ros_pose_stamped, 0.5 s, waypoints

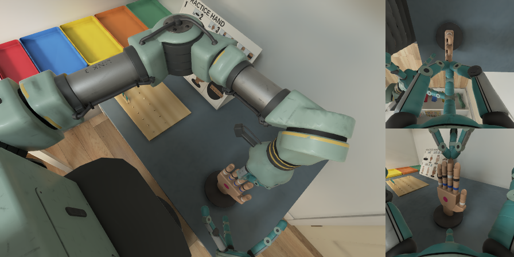R 357 -147 164, 76 64 0, 56 -66 -50, 142, tips 0 -109 127, 96 55 129, -96 55 129. L 422 -97 240, 0 0 -100, 86 52 0, 0, tips 0 7 147, 6 -4 147, -6 -4 147. Base. Camera 199 -54 690, 38 29 -88, 75 -65 11
right_pose: {position: {x: 0.3566, y: -0.1467, z: 0.1638}, orientation: {x: -0.704, y: -0.062, z: -0.579, w: 0.406}}
right_gripper: {position: 0.1421}
right_thumb: {thumb_x: 0.0000, thumb_y: -0.1091, thumb_z: 0.1274}
right_index: {index_x: 0.0956, index_y: 0.0553, index_z: 0.1286}
right_middle: {middle_x: -0.0956, middle_y: 0.0553, middle_z: 0.1286}
left_pose: {position: {x: 0.4223, y: -0.0972, z: 0.2401}, orientation: {x: -0.491, y: -0.871, z: 0.001, w: 0.001}}
left_gripper: {position: 0.0000}
left_thumb: {thumb_x: 0.0000, thumb_y: 0.0071, thumb_z: 0.1469}
left_index: {index_x: 0.0062, index_y: -0.0036, index_z: 0.1471}
left_middle: {middle_x: -0.0061, middle_y: -0.0036, middle_z: 0.1473}
base: {forward: 0.0000, left: 0.0000, turn_left: 0.000}

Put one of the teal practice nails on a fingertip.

right_pose: {position: {x: 0.3567, y: -0.1466, z: 0.1638}, orientation: {x: -0.705, y: -0.063, z: -0.579, w: 0.406}}
right_thumb: {thumb_x: 0.0000, thumb_y: -0.1092, thumb_z: 0.1273}
right_index: {index_x: 0.0953, index_y: 0.0550, index_z: 0.1289}
right_middle: {middle_x: -0.0953, middle_y: 0.0550, middle_z: 0.1289}
left_pose: {position: {x: 0.4189, y: -0.0962, z: 0.2440}, orientation: {x: -0.491, y: -0.871, z: 0.001, w: 0.001}}
left_gripper: {position: 0.0297}
left_thumb: {thumb_x: 0.0000, thumb_y: 0.0231, thumb_z: 0.1467}
left_index: {index_x: 0.0198, index_y: -0.0116, index_z: 0.1464}
left_middle: {middle_x: -0.0200, middle_y: -0.0117, middle_z: 0.1465}
base: {forward: -0.0001, left: 0.0001, turn_left: 0.000}
